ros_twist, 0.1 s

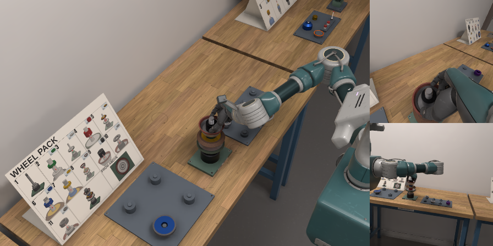R 552 -152 188, 48 29 -83, 52 -85 0, 36, tips 15 12 125, 15 82 126, 6 43 74, -10 40 66, -21 39 60. Base. Camera 32 709 1244, 41 -55 -73, -81 -58 -2

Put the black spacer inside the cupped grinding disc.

twist: {linear: {x: -0.054, y: -0.107, z: 0.055}, angular: {x: 0.00, y: 0.01, z: -0.26}}
gripper: {position: 0.052}
thumb: {thumb_x: -0.003, thumb_y: -0.011, thumb_z: -0.002}
index: {index_x: -0.002, index_y: 0.014, index_z: -0.005}
middle: {middle_x: 0.000, middle_y: 0.000, middle_z: 0.000}
ring: {ring_x: 0.000, ring_y: 0.000, ring_z: 0.000}
little: {little_x: 0.000, little_y: 0.000, little_z: 0.000}
cmd_vel: {linear: {x: 0.000, y: 0.000}, angular: {z: 0.00}}
